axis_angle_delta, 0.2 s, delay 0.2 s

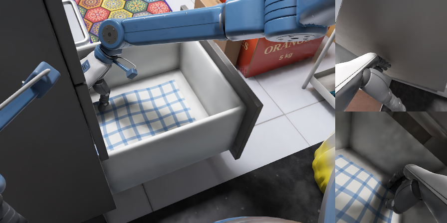R 658 -416 160, 0 1 -100, 70 72 1, 39, tips 22 36 176, 34 96 178, 9 96 178, -14 57 93, -30 55 84. L 509 -3 528, 0 0 -100, -100 0 0, 136, tips 21 16 175, 30 -149 177, 6 -149 178, -18 -150 173, -40 -147 146. Camera 236 22 911, 21 -56 -80, -93 -37 2

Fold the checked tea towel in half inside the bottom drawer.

right position: 0.0 0.0 -0.2; rotation: 0.63 -0.73 -0.24 0.2; gripper: 2.5; thumb: 0.0 0.6 0.0; index: 0.0 -1.0 0.0; middle: 0.0 -0.9 0.0; ring: 0.0 0.0 0.0; little: 0.0 0.0 0.0
left position: 0.0 0.0 0.0
